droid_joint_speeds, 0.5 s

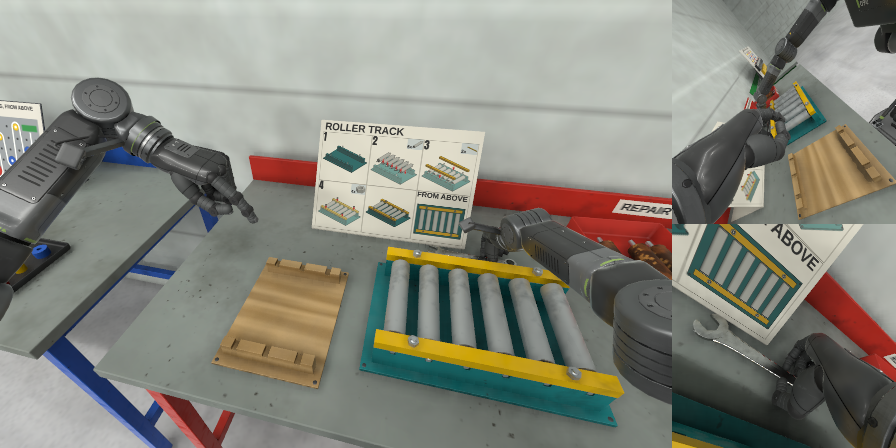R joints 82 13 -109 26 89 -36 25, 734 -231 -10, 0 0 -100, 100 -6 0, 5, tips 18 31 106, 19 59 108, 6 43 73, -10 40 65, -21 39 59. L joints 72 56 -43 78 121 -96 -62, 474 290 254, 0 -26 -97, 0 97 -26, 0, tips 32 -78 95, 28 -109 121, 5 -40 64, -10 -38 59, -22 -37 55. Torso joints 277. Base. Camera 106 20 571, 76 16 -63, 20 -98 -1

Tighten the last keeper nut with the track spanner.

[-0.01, 0.10, 0.06, 0.03, 0.02, 0.01, -0.11, 1.00, 0.000, 0.000, 0.000, 0.001, -0.002, 0.000, 0.000, 0.000, -0.009, 0.000, 0.000, -0.009, 0.000, 0.000, -0.006, 0.00, 0.00, 0.00, 0.00, 0.00, 0.00, 0.00, 1.00, 0.000, 0.000, 0.000, 0.000, 0.000, 0.000, 0.000, 0.000, 0.000, 0.000, 0.000, 0.000, 0.000, 0.000, 0.000, 0.000, 0.000, 0.000, 0.000]
